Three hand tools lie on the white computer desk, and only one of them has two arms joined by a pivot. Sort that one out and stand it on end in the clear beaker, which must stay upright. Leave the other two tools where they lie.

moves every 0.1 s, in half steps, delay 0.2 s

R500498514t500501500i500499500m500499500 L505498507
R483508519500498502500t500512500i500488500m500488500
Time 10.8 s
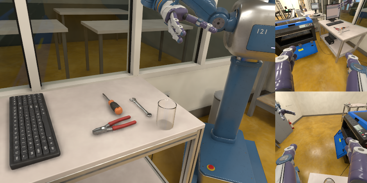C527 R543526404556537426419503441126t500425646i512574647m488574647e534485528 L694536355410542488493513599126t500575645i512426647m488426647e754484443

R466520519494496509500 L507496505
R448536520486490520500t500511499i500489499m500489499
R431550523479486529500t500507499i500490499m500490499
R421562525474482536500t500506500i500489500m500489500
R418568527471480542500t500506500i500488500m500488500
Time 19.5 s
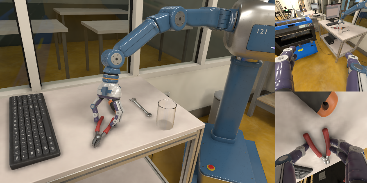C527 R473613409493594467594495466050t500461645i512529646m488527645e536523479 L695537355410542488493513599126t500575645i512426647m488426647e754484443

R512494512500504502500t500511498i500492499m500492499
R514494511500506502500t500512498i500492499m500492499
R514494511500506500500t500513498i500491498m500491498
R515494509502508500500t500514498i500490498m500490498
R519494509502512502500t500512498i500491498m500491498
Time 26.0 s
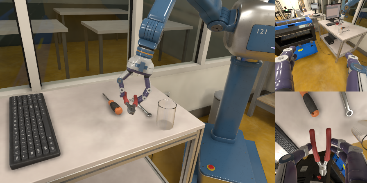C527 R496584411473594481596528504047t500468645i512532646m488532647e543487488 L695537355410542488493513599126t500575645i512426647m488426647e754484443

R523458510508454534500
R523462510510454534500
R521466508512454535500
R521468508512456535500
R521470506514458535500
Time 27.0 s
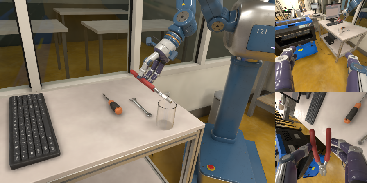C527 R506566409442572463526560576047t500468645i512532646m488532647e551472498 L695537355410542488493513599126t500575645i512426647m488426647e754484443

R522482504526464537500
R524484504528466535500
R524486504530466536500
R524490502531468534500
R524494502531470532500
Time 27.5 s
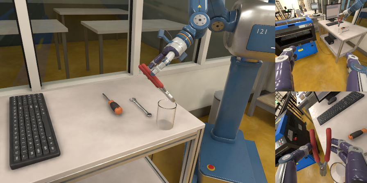C527 R512561408433560457478539589047t500468645i512532646m488532647e558467495 L695537355410542488493513599126t500575645i512426647m488426647e754484443

R522496504530472529500
R520500503525476522500
R516502503520484516500
R513504504512490510500
R508502503505496505500
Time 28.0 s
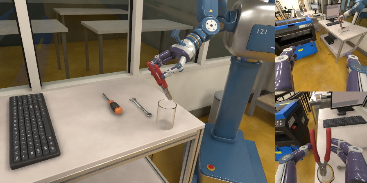C527 R518560407429554454449506586047t500468645i512532646m488532647e566465490 L695537355410542488493513599126t500575645i512426647m488426647e754484443

hold
R499496506
hold
hold
hold
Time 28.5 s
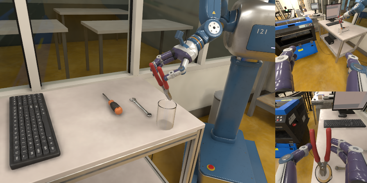C527 R519561407429553454446500584047t500468645i512532646m488532647e569465488 L695537355410542488493513599126t500575645i512426647m488426647e754484443

hold
R499498508
hold
R499496506
hold
hold
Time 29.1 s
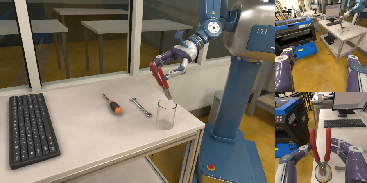C527 R519561407429554454446501584047t500468645i512532646m488532647e568465488 L695537355410542488493513599126t500575645i512426647m488426647e754484443

R505504509497500506500
R510516514494500513500
R519538517491500517500
R525558518489500518500
R525574518489500516500
R521582518492500513500
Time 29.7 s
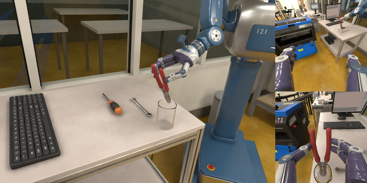C527 R522567409424544452446500584047t500468645i512532646m488532647e572470478 L695536355410542488493513599126t500575645i512426647m488426647e754484443

R514568515494500509500
R508546512
R505526509
R503510507
hold
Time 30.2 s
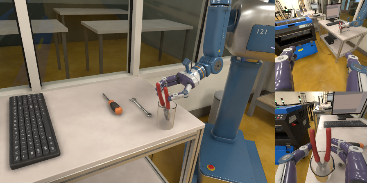C527 R526583412421534449446500584047t500468645i512532646m488532647e575483464 L695537355410542488493513599126t500575645i512426647m488426647e754484443

R501498504
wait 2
R499500504
R499502504
R499504504t500517496i500485497m500485497
R501498504t500499500i500499500m500499500
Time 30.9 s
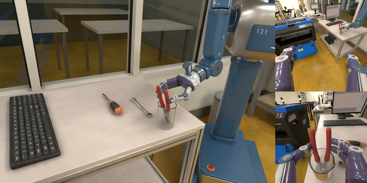C527 R526585412421535449446500584047t500468645i512532646m488532647e575485462 L695537355410542488493513599126t500575645i512426647m488426647e754484443

Rt500498500i500502500m500502500 L503498507
Rt500497500i500504500m500504500
Rt500494500i500507500m500507500
Rt500493500i500507500m500506500
Rt500495500i500503500
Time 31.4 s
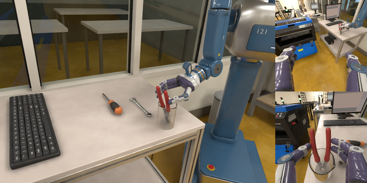C527 R526586412421535449446500584053t500465645i512535647m488535647e576485462 L694537355410542488493513599126t500575645i512426647m488426647e754484443

R501496504t500495500i500504500m500505500
R510490510t500489500i500510500m500511500
R523484518500500498500t500490500
R542470529505500493500
R554454538511500486500
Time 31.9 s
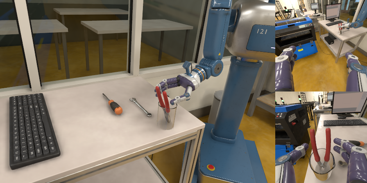C527 R527585412421535449446500584070t500456645i512543647m488543647e577484462 L694537355410542488493513599126t500575645i512426647m488426647e754484443

R562440543514500478500
R564434543517500472500
R554438538517500474500
R544448530512500480500
R526472517506500489500
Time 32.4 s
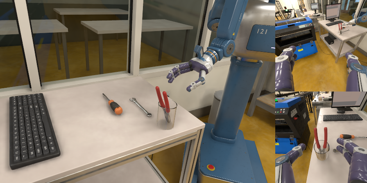C527 R541573422428551453446500584084t500449645i512550647m488550647e599466474 L695537355410542488493513599126t500575645i512426647m488426647e754484443

hold
R504500501
hold
hold
hold
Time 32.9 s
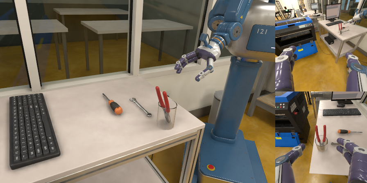C527 R547566425433560457446500584084t500449645i512550647m488550647e610459485 L694537355410542488493513599126t500575645i512426647m488426647e754484443

hold
hold
hold
hold
hold
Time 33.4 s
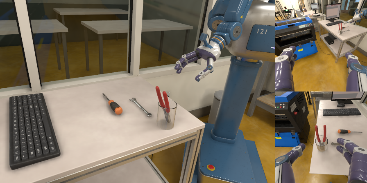C527 R547566425433560457446500584084t500449645i512550647m488550647e610459485 L694537355410542488493513599126t500575645i512426647m488426647e754484443

hold
hold
hold
hold
hold
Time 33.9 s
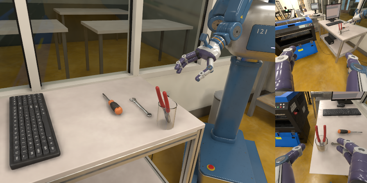C527 R547566425433560457446500584084t500449645i512550647m488550647e610459485 L694537355410542488493513599126t500575645i512426647m488426647e754484443

hold
hold
hold
hold
hold
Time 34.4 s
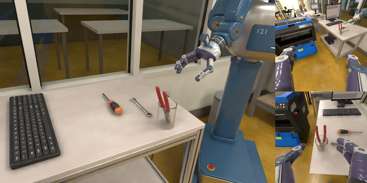C527 R547566425433560457446500584084t500449645i512550647m488550647e610459485 L694537355410542488493513599126t500575645i512426647m488426647e754484443

done
